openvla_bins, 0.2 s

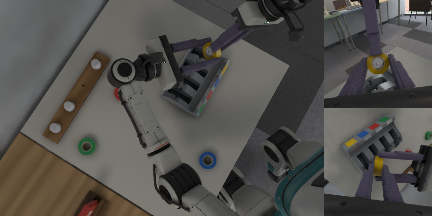R 152 -165 865, -53 35 78, -77 19 -61, 18. L 130 -154 882, 88 -27 38, 36 92 -17, 48. Base. Camera 971, -1 -18 -98

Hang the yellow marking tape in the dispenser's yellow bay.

128 128 128 128 128 128 0 128 128 128 128 128 128 140 128 128 128
